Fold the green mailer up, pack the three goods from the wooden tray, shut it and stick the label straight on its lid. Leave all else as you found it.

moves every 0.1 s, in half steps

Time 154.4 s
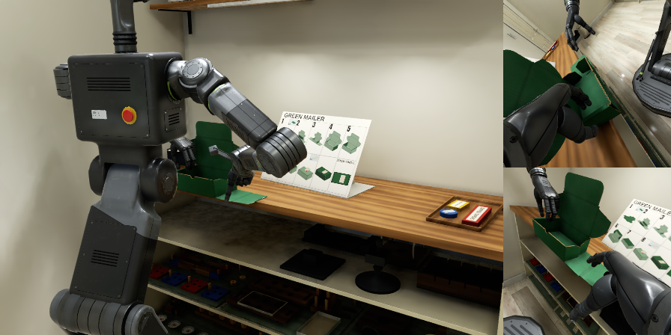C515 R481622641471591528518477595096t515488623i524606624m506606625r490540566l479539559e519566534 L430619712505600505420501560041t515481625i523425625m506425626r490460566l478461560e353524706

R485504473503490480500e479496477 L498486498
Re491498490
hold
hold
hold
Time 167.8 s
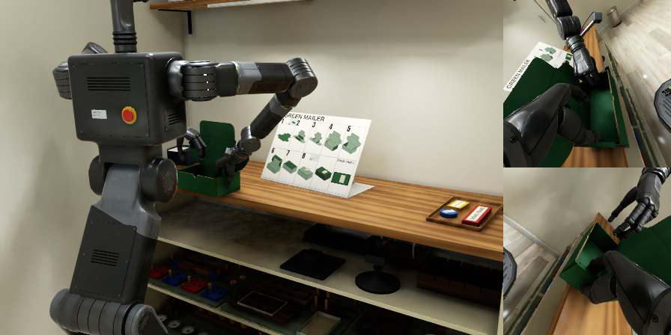C515 R475629682497599513420490559005t515538623i523557624m507557624r490543556l478542551e538529626 L440606704511599502405510529062t515492625i524414626m506414625r490459566l479461560e355512705

R507500512 L484470505494476496500
L492486500498490498500
R500498500
hold
hold
hold
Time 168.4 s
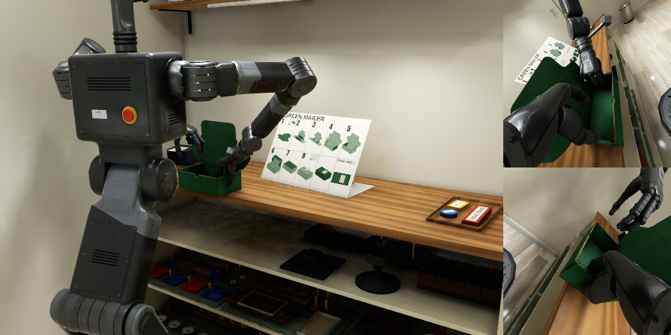C515 R475629683497599513420490559005t515538623i523557624m507557624r490543556l478542551e537528627 L439604705511599501403511522062t515492625i524414626m506414625r490459566l479461560e352508704

hold
R496498494
hold
hold
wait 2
B499496500
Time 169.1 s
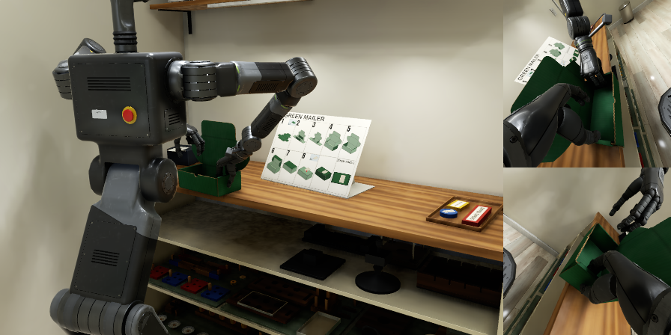C515 R475629683497599513420490559005t515538623i523558624m507557624r490543556l478542551e537528627 L439604705511599501403511522062t515492625i524414626m506414625r490459566l479461560e352508704

B498489500
B497482500
B496475500
B495468500
Rt502517493m499490495 B495462501
